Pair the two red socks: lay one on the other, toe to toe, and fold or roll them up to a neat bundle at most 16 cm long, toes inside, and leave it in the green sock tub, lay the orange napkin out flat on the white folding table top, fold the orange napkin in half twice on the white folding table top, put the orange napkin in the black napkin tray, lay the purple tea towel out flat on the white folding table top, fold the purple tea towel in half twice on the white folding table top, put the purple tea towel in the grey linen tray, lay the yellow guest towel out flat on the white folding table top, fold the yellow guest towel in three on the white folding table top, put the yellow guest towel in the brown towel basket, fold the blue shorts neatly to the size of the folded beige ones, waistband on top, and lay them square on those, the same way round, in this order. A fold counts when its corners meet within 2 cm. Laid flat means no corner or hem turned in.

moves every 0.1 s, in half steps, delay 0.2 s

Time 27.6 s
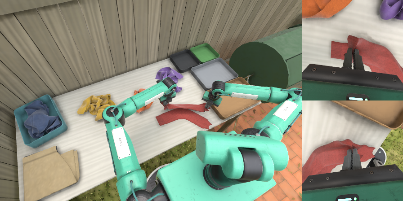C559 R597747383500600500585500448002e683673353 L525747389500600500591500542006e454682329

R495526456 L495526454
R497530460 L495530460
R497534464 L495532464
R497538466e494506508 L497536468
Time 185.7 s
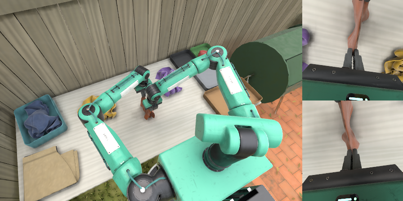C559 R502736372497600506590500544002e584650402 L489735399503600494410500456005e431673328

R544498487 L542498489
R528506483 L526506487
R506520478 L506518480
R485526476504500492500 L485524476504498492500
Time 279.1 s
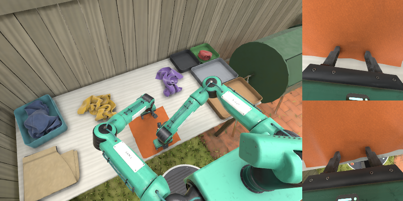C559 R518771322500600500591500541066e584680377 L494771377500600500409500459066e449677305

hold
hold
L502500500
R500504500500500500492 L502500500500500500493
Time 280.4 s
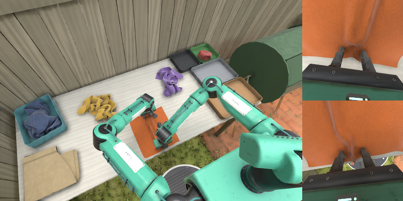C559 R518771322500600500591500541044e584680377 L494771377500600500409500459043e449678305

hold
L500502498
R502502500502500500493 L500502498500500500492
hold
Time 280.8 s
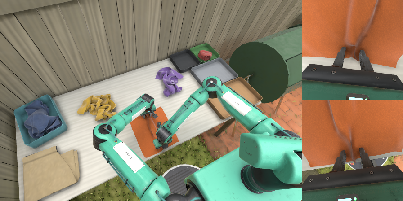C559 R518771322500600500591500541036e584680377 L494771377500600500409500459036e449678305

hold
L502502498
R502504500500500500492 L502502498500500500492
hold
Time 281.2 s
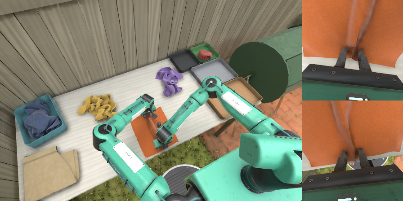C559 R518771322500600500591500541029e584680377 L494771377500600500409500459029e448678305

hold
hold
R502504498500500500492 L500502500500500500493
hold
hold
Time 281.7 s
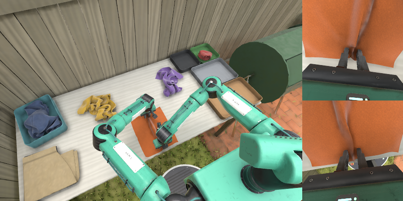C559 R518771322500600500591500541015e584680377 L494771377500600500409500459015e448678305

L502502498
R502504500500500500494 L502504498500500500494
hold
R504502498
hold
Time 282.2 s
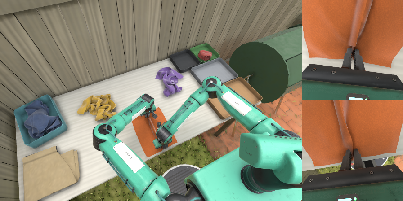C559 R518771322500600500591500541008e584680377 L494771377500600501409500459007e448678305

R502504500500500500495 L500504498498500500495
hold
L500504500
hold
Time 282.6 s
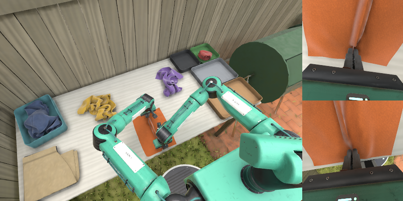C559 R518771322500600500591500541002e584680377 L494771377500600500409500459002e449678305

hold
R502502500
L502502498
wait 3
R502482498e500484504 L500484498
R504464498e502474506 L500464498
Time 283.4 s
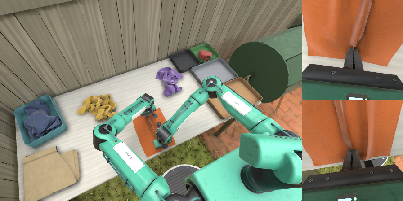C559 R518771322500600500591500541002e584680377 L494771377500600500409500459002e449678305

R504452498e506470508 L502450498
R504450498e506472506 L504448496
R502452496e506474506 L504450498
R502452498e506472506 L504448500
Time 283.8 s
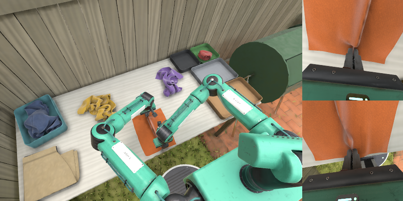C559 R518765322500600500591500541002e584676378 L494765377500600500409500459002e447675304

R502452498e506472506 L502450498
R502450500 L504450498e498472500
R502450500 L504450498
R504452498 L502452500
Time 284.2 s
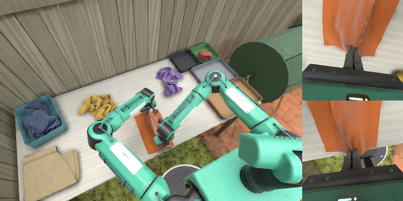C559 R518754322500600500591500541002e585670379 L494754377500600500409500459002e446669303

R502456492 L498456492
R496458486500498500500 L496458484500498500500
R494460482 L496458480
R496462480500498500500 L494462478500498500500
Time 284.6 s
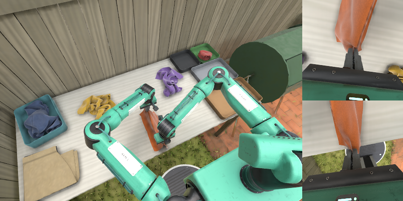C559 R518744322500600500591500541002e586664379 L494744376500600500409500459002e444663302

R497476476 L493474476
R493490472500498500500 L489490470500498502500e484488480
R491498468500498500500 L487496468
R491496468 L487494468500498500500
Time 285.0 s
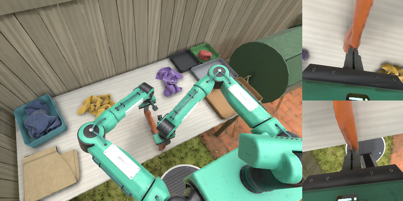C559 R517737317500600500591500542002e583660378 L492737372500600500409500458002e441660297

R491496468500498500500 L487496466
R491494470 L487496468500498500500
R494496480 L492496480
hold
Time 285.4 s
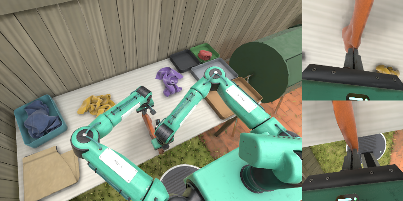C559 R514737311500600500590500544002e578660375 L489736365500600500410500456002e437658291

hold
hold
hold
R502498496
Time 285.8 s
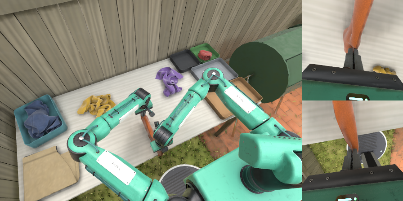C559 R513736309500600500590500544002e576660373 L488736362500600500410500456002e435658289

hold
hold
hold
hold
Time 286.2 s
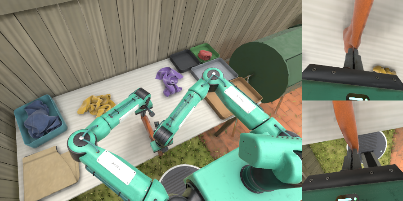C559 R513736308500600500590500544002e576660373 L487736362500600500410500456002e435658289

hold
hold
hold
hold
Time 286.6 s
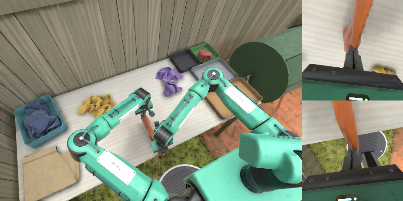C559 R513736308500600500590500544002e576660373 L488736362500600500410500456002e435658289

hold
hold
hold
hold
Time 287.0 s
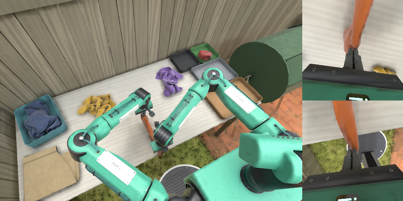C559 R513736308500600500590500544002e576660373 L488736362500600500410500456002e435658289

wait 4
R532500511 L530498509
R560500521 L558498519
R575500528e561490535 L573498526e539500555
R575500526 L572498524e539500551
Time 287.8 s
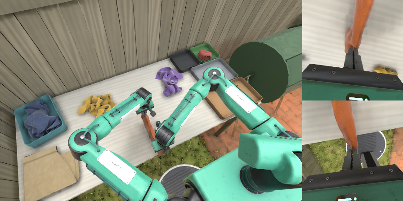C559 R517737310500600500590500544002e578660374 L491736364500600500410500456002e436658291

R574500522 L572498522e541502549
R568500519 L568498521e543506549
R562500521 L562500521e541508545
R554498521500500500500 L554498521e537502537
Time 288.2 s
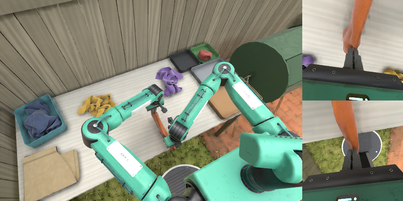C559 R533737315500600500590500544002e590658381 L506737369500600500410500456002e444658301

R554500521 L552504521
R552498523 L550500523
R550498523e556490515 L551498527
R546502521 L550500523
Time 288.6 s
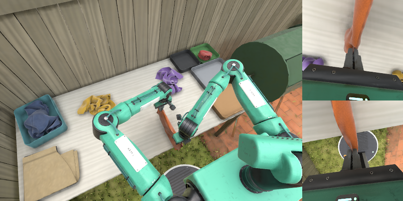C559 R544737320500600500590500544002e603658386 L518737374500600500410500456002e453659310

R532502515 L534502515
R518504506 L516506506
R508504504 L508502502
R504506502 L506502500
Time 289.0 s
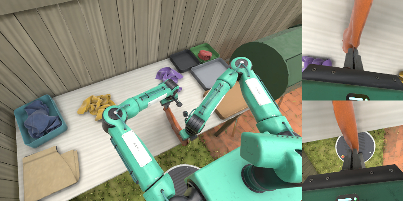C559 R553737324500600500590500544002e613657389 L526737379499600500410499456002e461659316

R498510496502500498500 L498508496502500498500
R490516492502500496500 L488516492502500496500
R484518490502500496500 L482520488502500496500
R480516490502500496500 L480520488502500496500
